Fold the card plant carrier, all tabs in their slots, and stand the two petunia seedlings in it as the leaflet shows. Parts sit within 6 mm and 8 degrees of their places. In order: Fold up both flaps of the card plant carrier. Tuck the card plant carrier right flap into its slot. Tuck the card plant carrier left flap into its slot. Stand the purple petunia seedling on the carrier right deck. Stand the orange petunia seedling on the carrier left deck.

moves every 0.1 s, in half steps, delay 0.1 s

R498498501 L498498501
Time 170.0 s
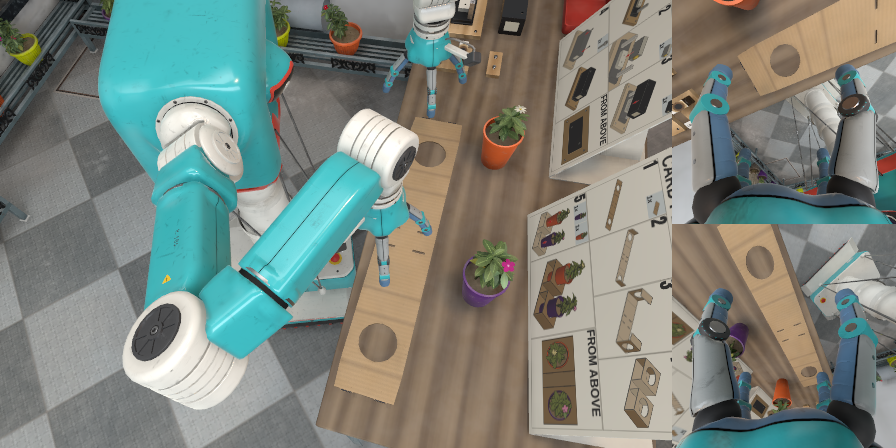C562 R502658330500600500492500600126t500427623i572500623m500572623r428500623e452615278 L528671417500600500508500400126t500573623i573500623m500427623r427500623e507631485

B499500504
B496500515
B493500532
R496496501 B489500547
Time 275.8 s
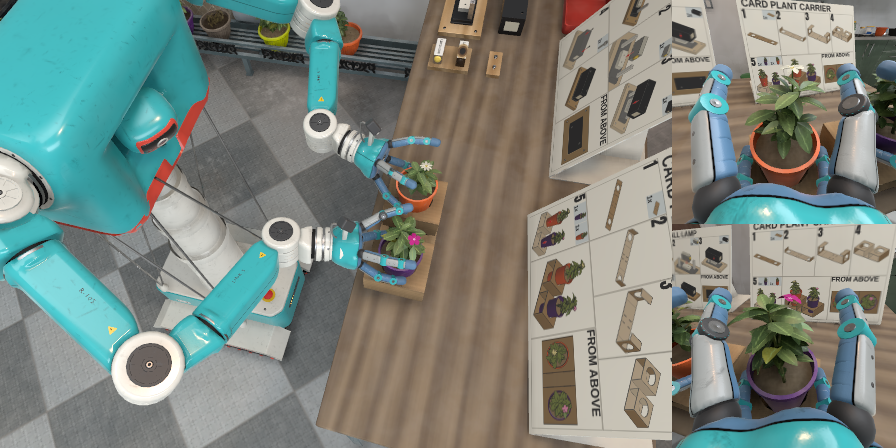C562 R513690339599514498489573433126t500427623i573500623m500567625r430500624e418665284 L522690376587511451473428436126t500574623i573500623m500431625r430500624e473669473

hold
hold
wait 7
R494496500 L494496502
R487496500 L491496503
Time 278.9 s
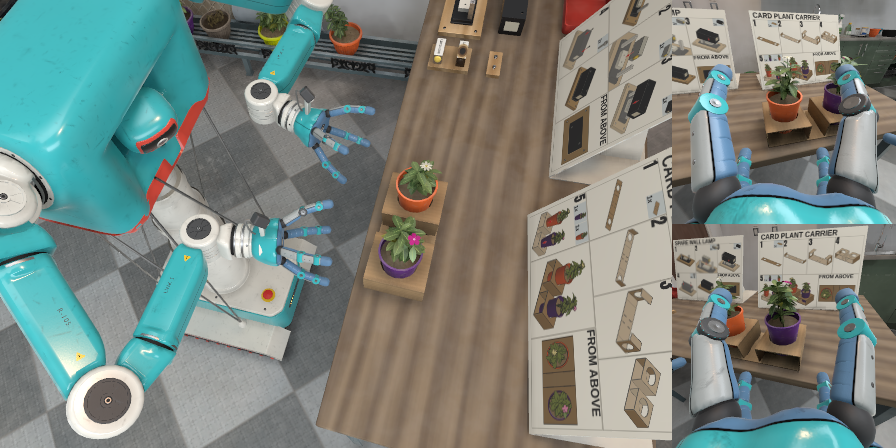C562 R479685340599514498489573433126t500427623i573500623m500572623r428500623e404667273 L493685392587511451473428436126t500573623i573500623m500428623r428500623e468673487

hold
hold
hold
hold
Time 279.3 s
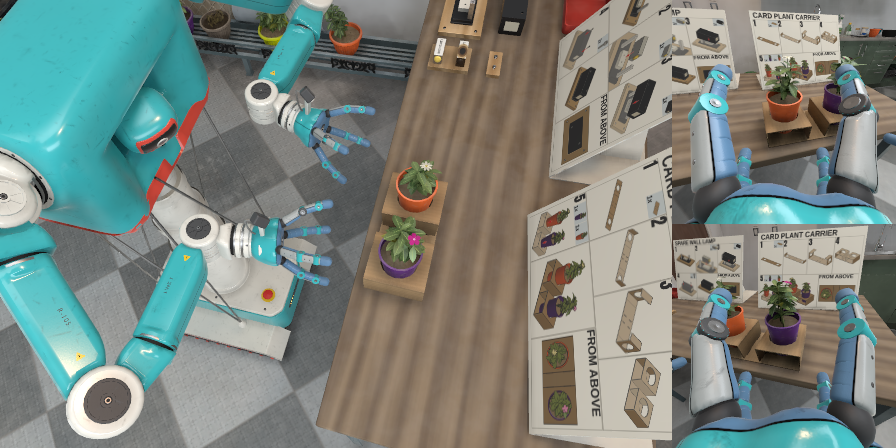C562 R479685340599514498489573433126t500427623i573500623m500572623r428500623e404667273 L493685392587511451473428436126t500573623i573500623m500428623r428500623e468673487

hold
hold
hold
hold
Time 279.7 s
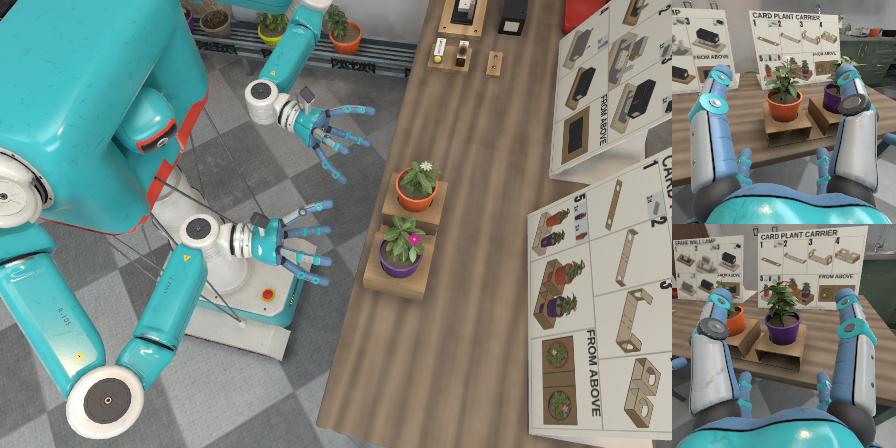C562 R479685340599514498489573433126t500427623i573500623m500572623r428500623e404667273 L493685392587511451473428436126t500573623i573500623m500428623r428500623e468673487

done
